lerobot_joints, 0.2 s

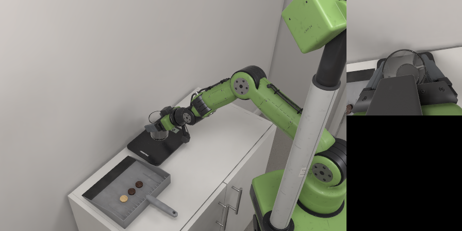R joints -36 65 16 84 7 -20 -11, 475 461 103, 54 57 -62, 72 -69 0, 83. Torso joints 255. Camera -602 514 1128, 73 -8 -68, -11 -99 0
{"j1.pos": -36.4, "j2.pos": 64.7, "j3.pos": 16.1, "j4.pos": 84.1, "j5.pos": 7.1, "j6.pos": -20.0, "j7.pos": -10.7, "grip.pos": 89, "t1.pos": 255.0}

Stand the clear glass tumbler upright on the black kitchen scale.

{"j1.pos": -38.7, "j2.pos": 66.8, "j3.pos": 16.5, "j4.pos": 83.3, "j5.pos": 7.9, "j6.pos": -21.3, "j7.pos": -10.4, "grip.pos": 78, "t1.pos": 255.0}
